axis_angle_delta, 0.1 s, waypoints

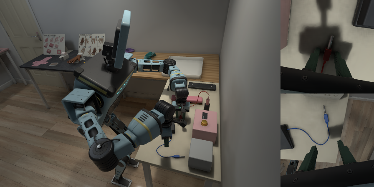R 494 -218 942, 0 0 -100, 33 -94 0, 50. L 518 99 812, 0 0 -100, -99 -11 0, 36. Base. Camera 643 -763 1649, -35 74 -58, 93 35 -11

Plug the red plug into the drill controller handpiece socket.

right rotation: -0.11 -0.09 -0.99 0.5
left position: 0.0 0.0 0.0; rotation: -0.44 0.55 0.71 0.7; gripper: 2.2
base: 0.0 0.0 0.0
